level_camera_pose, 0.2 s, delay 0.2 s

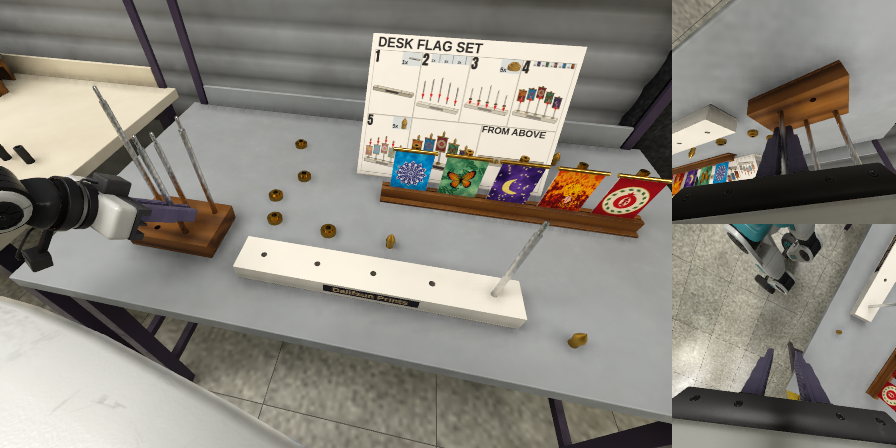R 425 219 -23, 0 100 0, -8 0 100, 38. L -277 414 402, 37 71 60, -85 0 53, 9. Base. Head 25 48. Camera 487, 0 74 67, 100 0 0
R606555244500600500492500600038 L431603350537571560415500553009 B500500500 E500500

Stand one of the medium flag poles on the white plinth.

L431599350537571560415500553000 E499500
